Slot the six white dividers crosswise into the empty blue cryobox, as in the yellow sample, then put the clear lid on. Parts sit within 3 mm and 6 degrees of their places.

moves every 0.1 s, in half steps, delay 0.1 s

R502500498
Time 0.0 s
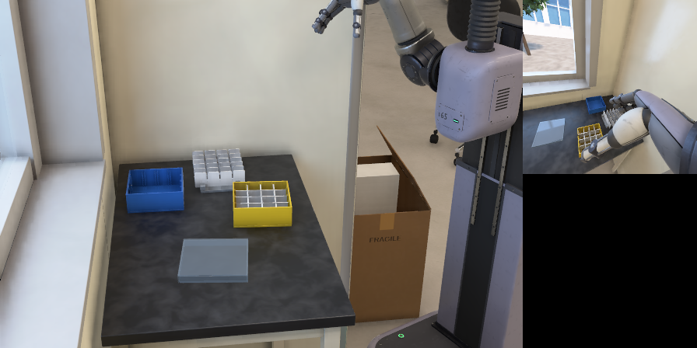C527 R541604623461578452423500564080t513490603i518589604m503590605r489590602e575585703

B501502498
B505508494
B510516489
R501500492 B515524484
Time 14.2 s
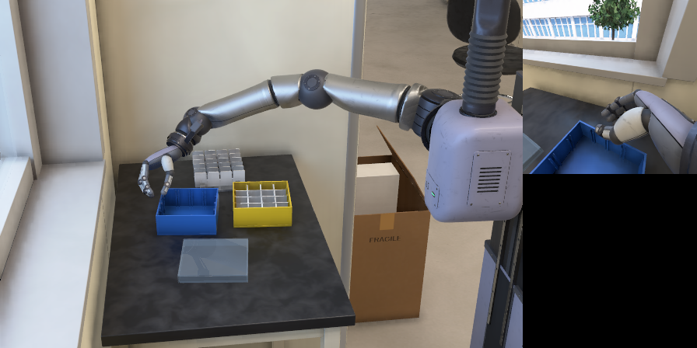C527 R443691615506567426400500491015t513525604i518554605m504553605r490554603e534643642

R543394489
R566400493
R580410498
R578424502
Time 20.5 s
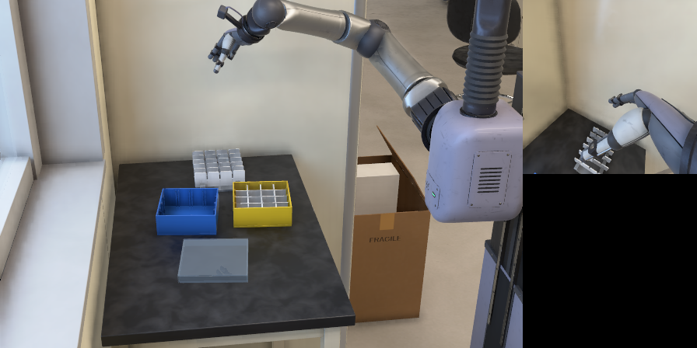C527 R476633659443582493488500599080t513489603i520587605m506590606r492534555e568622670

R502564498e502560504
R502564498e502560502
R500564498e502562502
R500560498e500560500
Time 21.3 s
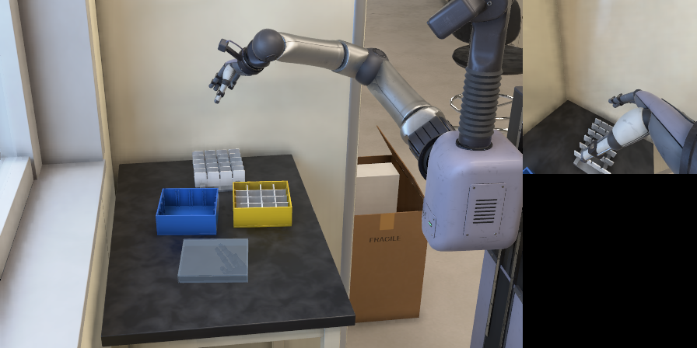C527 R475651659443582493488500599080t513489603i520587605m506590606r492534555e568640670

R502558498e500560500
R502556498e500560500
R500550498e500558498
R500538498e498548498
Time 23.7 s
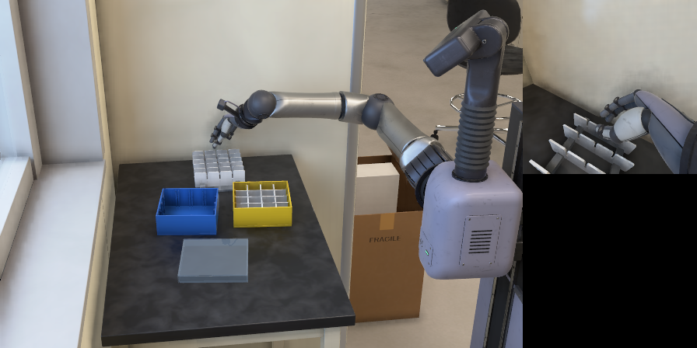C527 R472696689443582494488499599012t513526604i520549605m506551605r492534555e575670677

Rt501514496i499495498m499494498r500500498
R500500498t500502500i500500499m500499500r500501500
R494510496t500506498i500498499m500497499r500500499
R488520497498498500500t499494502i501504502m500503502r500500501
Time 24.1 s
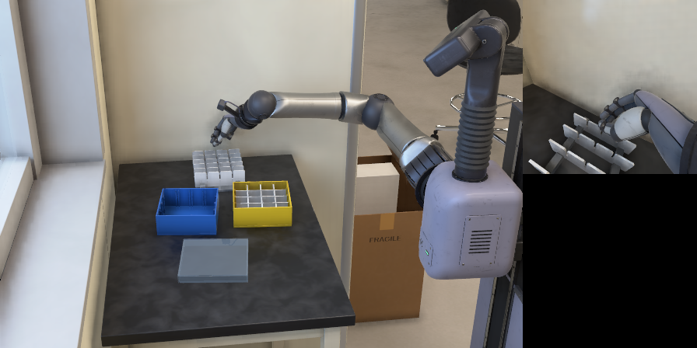C527 R472696689443582494488499599002t513533603i519547604m505548604r492534555e575670677

R486528495m500503501
R486530497
R488528497i500501500
R490524497
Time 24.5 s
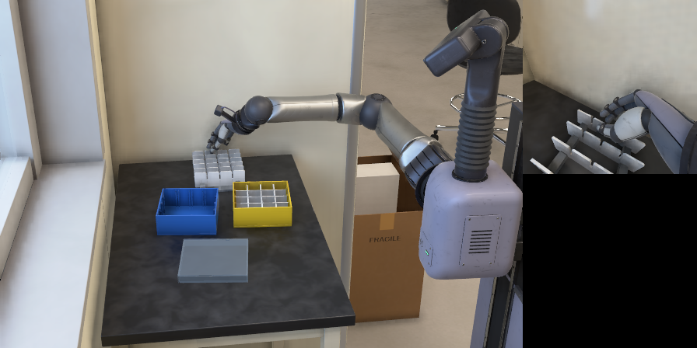C527 R470700689443582492487500599009t512528604i520550606m505551605r492534555e574670676

R494516496
hold
hold
Rt500504500i500496500m500496500
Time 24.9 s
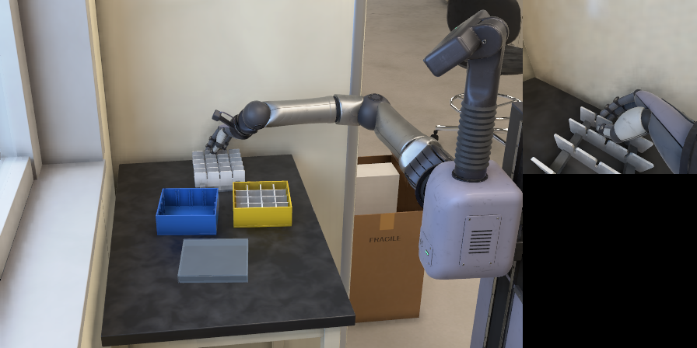C527 R469703688443582492487500599010t512528604i520551605m505551605r492534555e572670676

Rt500505500i500495500
Ri500495500m500495500
Rt500504500i500494500m500495500
Rt500504500m500495500
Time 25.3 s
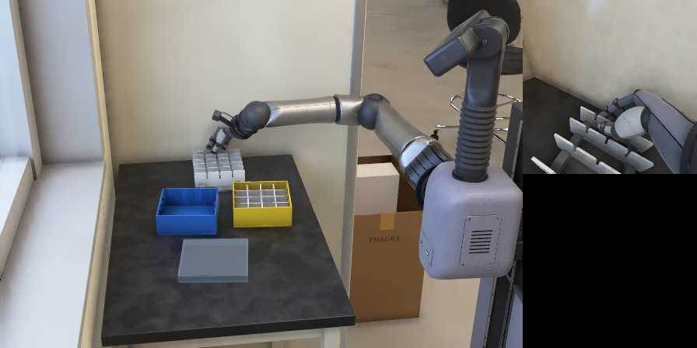C527 R469703688443582492487500599001t513532604i520546606m505546605r492534555e572670676

Rt501505498i499497499m500498499
Rt502517493i497493496m499494496r500500498
Rt504527485i496488493m499489492
Rt503522490i498490495m499491495r500500498
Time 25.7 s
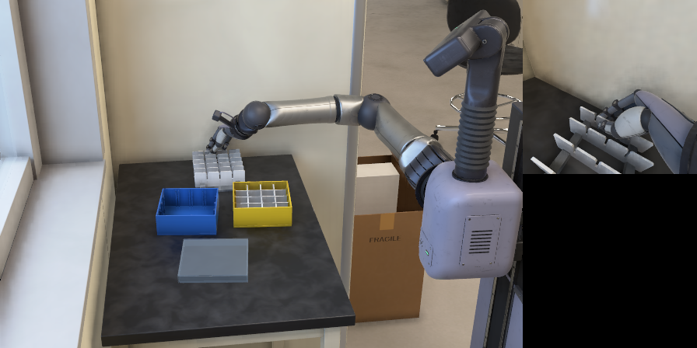C527 R469703688443582492487500599000t513534604i519544605m505544605r492534554e572670676

Rt503520491r500500498
Rt503520491i498488495m501490495r500500498
R500496498t502519491i497490495m500491495r500500498
R500480498r500500498
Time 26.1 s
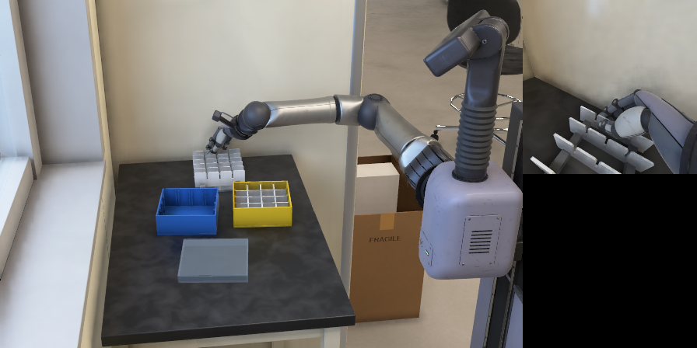C527 R469703689443582492487500599000t513535604i520544605m506544605r492534552e572670676

R500460498r500500498
R500432498
R499412490i497490496r500501498
R495416462502504500500
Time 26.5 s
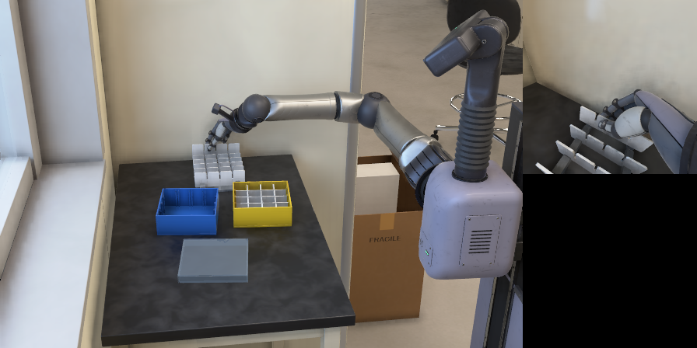C527 R468697689443582492488501599000t513535604i520544605m504544605r492534549e572669676

R487430429504506500500e466468478
R481458397506508500500
R477482375506510500500r500501499
R476496363506510500500
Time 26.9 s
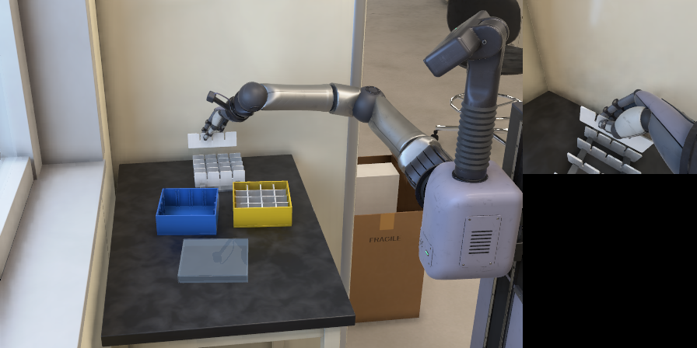C527 R466687678443582496491499600000t513535604i520544605m504544605r492535548e568664673

R476500359506512502500
R476502359506512502500
R476502359506512502500
R474502359506512500500e424470419
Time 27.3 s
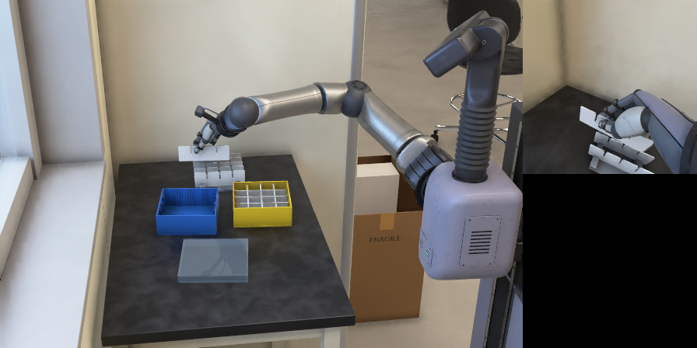C527 R462687657442582502497495600000t513535604i520544605m504544605r492536547e559657665

R476502361506510500500e426478415
R477506369506510500500
R480512381504508500500
R483514401504508500500
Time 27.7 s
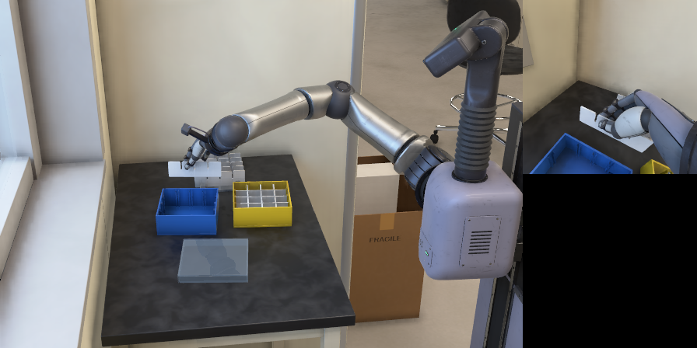C527 R458688636443582508503492600000t513535604i520544605m504544605r492536547e547653652

R489514425
R495508452
hold
R501500490
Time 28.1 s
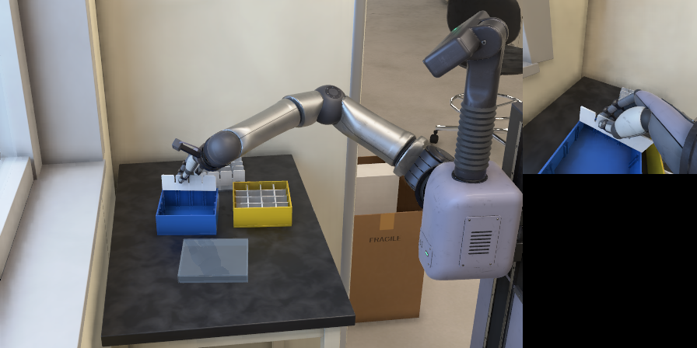C527 R456690625443582511506491599000t513535604i520544605m504544605r492536547e540652642

R502498496500500502500
hold
hold
R502498498t501519491i497489495
hold
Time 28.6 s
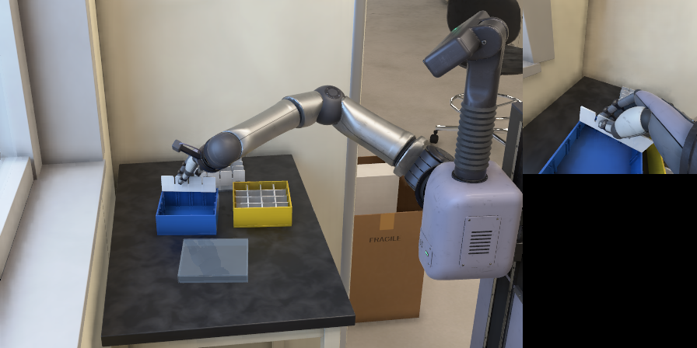C527 R456690624443581511506491599000t512535604i520544605m504544605r492536547e540652641

R502500498498498498500
R502500498494496498500
R502500500494494498500
R502500500494494498500
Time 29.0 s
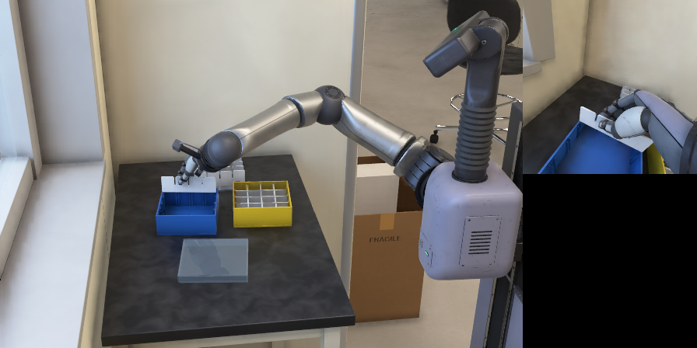C527 R456691624443582509505492600000t512535604i520544605m504544605r492536547e540652641

R502502500
R500506498
R500514498
R502522498
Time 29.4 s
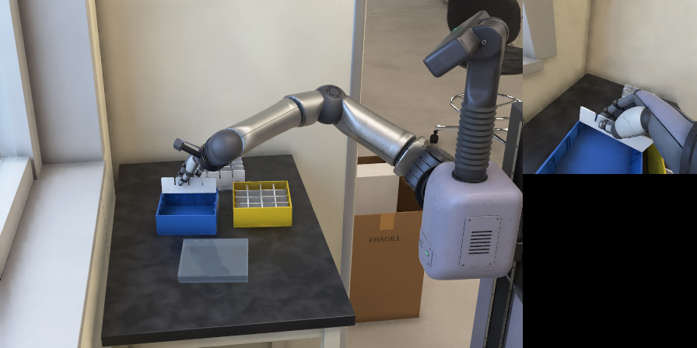C527 R456692624443582506502495600000t512535604i520544605m504544605r492536547e541652643

R502528498
R502534498e494520506
R502538498
R502540498
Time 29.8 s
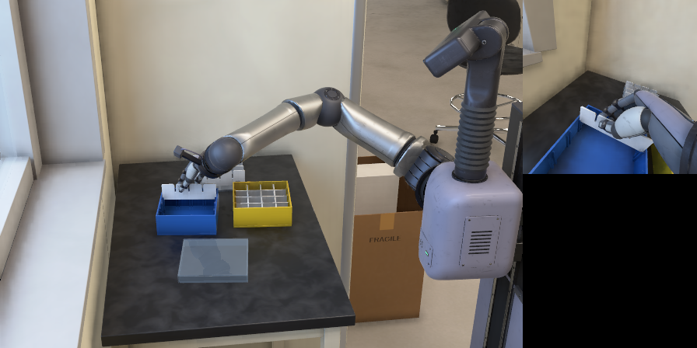C527 R456696624443582506502495600000t512535604i520544605m504544605r492536547e540654643

R502538498
R502534498
R502524500
hold
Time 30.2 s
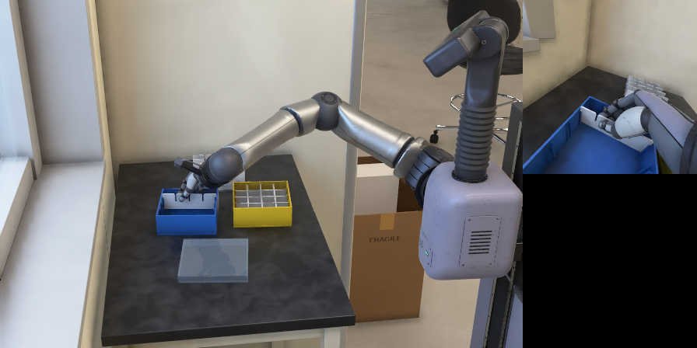C527 R456702624443582506502495600000t512535604i520544605m504544605r492536547e539657643

hold
Rt501520491i497488495
Rt502523489i497486494m500489494
Rt502525487i496485493m500488493
R502498498t502527486i496484492m500487493
hold
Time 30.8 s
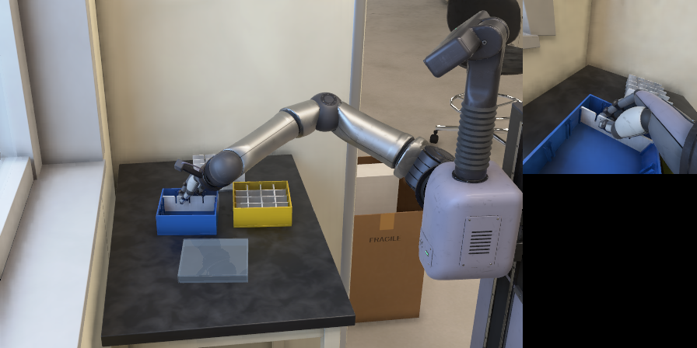C527 R456703624443582506502494600000t512535604i520544605m504544604r492536547e539657643

R500498498
hold
Rt502523488i497487493m500489493
Rt501510497i499494498m500495498
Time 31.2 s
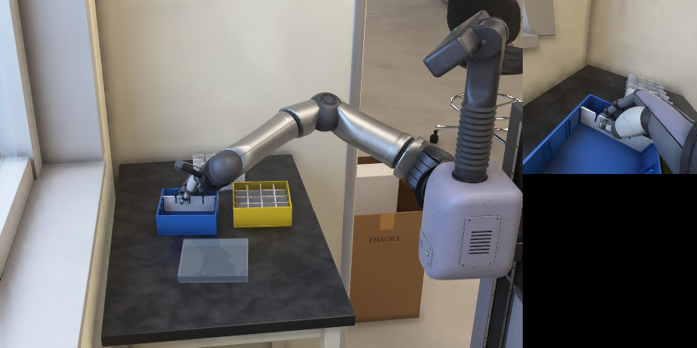C527 R456703624444582506503494600000t512535604i520544605m504544605r492536547e539657643

Rt500499500i501500500m501500500
Rt501498500i501502500m501502500
Rt500497500i500503500m500503500
Rt500497500i500504500m500504500
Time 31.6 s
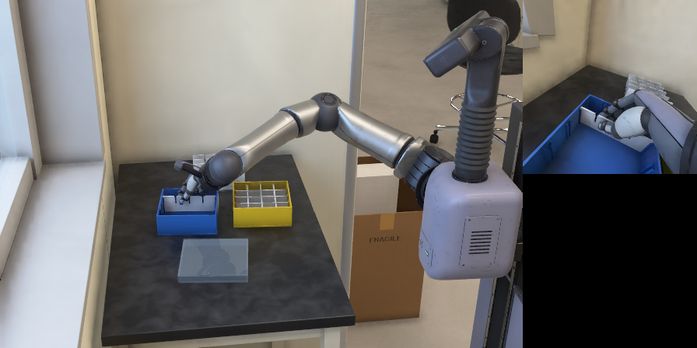C527 R456703624444582506503494600000t512533604i520545606m504545605r492536547e539657643

Rt500497500i500503500m500504500
Rm500504500
hold
hold
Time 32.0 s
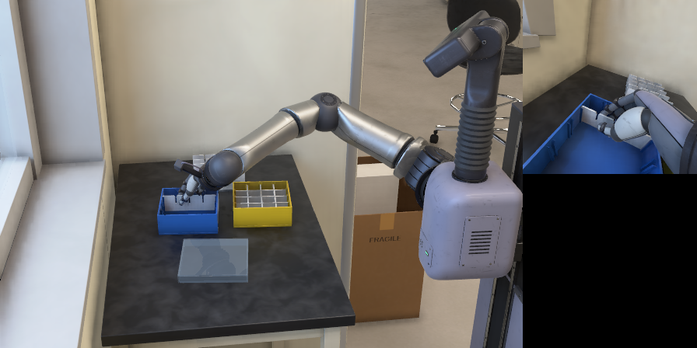C527 R456703624444582506502494600007t512530604i520549606m504549605r492536547e539657643

hold
R504484500m500501500
R508464499
R512440497i500499499
R518422499i500501500r500499501
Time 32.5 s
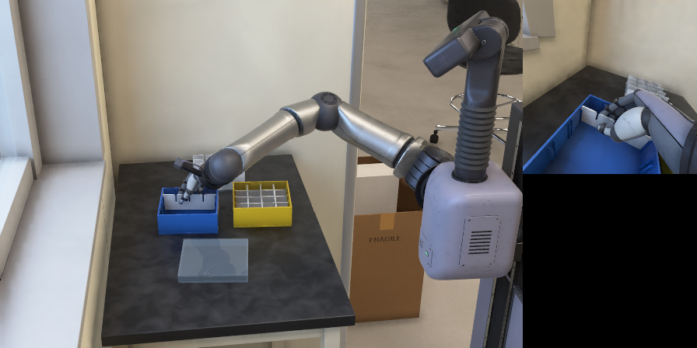C527 R456702625443582506503495600008t512529604i520550606m504550605r492536547e539656644

R523416516498498500500t500499500i500501500r500499504
R529422544498496500500t501499500m501500500r500498505e541480545
R534444578498494500500r500499505e553496568
R534470606498492500500r500499504
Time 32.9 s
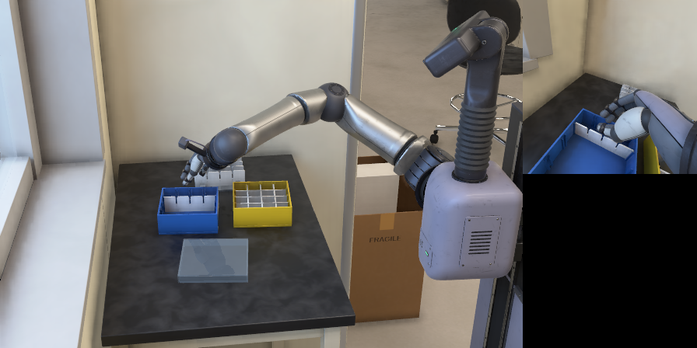C527 R459690627443582505502495600009t512529604i520550605m504551605r492535551e543652647

R533492622496492500500r500500503
R531504630496490500500r500500502
R531510632496490500500
R532510634496490502500
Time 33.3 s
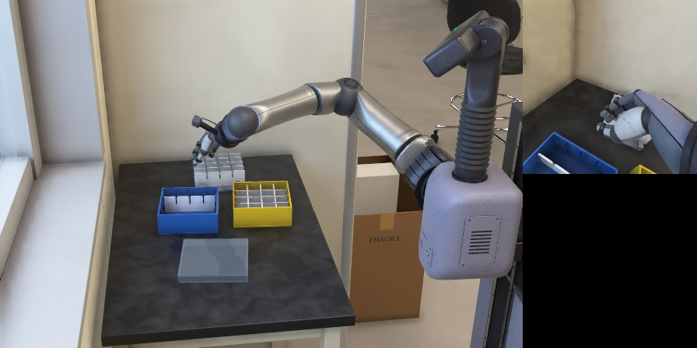C527 R464687644443582501497497600009t513529604i520550605m505551605r492534555e554654660

R531514632496492500500
R531518628498492500500
R528526618498492500500
R525534604498492500500
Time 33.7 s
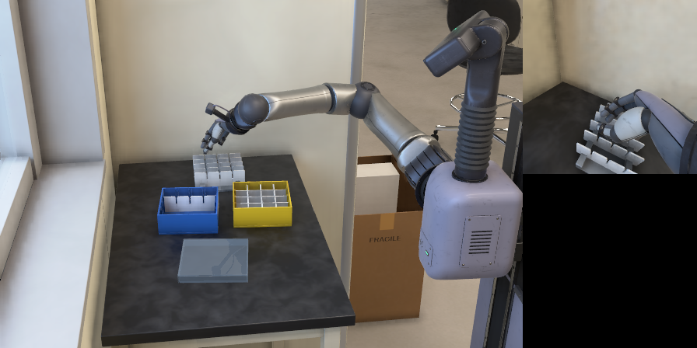C527 R469689665443582496492499600009t513529604i520550605m505551605r492534555e566661671

R522538583
R516536561500496500500
R511526537
R505514520
